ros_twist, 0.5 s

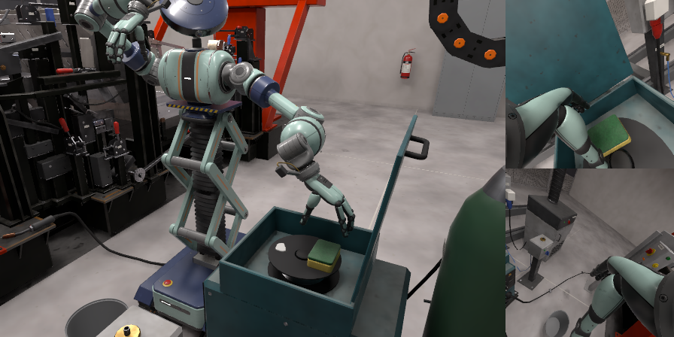R 451 47 1262, 0 0 -100, 100 0 0, 96, tips 15 -12 123, 21 106 124, 4 106 125, -13 107 122. L 497 707 877, 0 -1 -100, 3 -100 1, 96, tips 15 10 124, 21 -103 125, 4 -103 125, -12 -103 122. Camera 1276 902 1351, -82 -43 -37, -46 89 1

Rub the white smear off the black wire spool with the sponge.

right_twist: {linear: {x: 0.000, y: 0.000, z: 0.000}, angular: {x: 0.00, y: 0.00, z: 0.00}}
right_gripper: {position: 0.096}
right_thumb: {thumb_x: 0.000, thumb_y: 0.000, thumb_z: 0.000}
right_index: {index_x: 0.000, index_y: 0.000, index_z: 0.000}
right_middle: {middle_x: 0.000, middle_y: 0.000, middle_z: 0.000}
right_ring: {ring_x: 0.000, ring_y: 0.000, ring_z: 0.000}
left_twist: {linear: {x: 0.008, y: 0.024, z: -0.127}, angular: {x: 0.00, y: -0.01, z: -0.02}}
left_gripper: {position: 0.080}
left_thumb: {thumb_x: 0.000, thumb_y: -0.007, thumb_z: 0.001}
left_index: {index_x: 0.000, index_y: 0.007, index_z: 0.000}
left_middle: {middle_x: 0.000, middle_y: 0.006, middle_z: 0.000}
left_ring: {ring_x: 0.000, ring_y: 0.007, ring_z: 0.000}
